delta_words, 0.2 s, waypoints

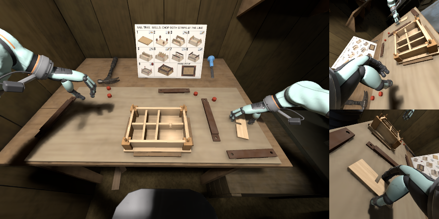R 352 438 293, 0 100 0, -96 0 28, 60, tips 13 3 105, 20 75 105, 6 76 105. L -276 280 295, 1 100 -1, -83 0 -56, 17, tips 12 -24 105, 19 -54 106, 5 -54 105. Base. Head 1 42. Camera 462, 0 77 63, 100 0 0

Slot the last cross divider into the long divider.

R right 0 tipaway 0 close 5t500503500i500497500m500496500 L right 0 open 1t499501500i500500500 B500500500 E500500
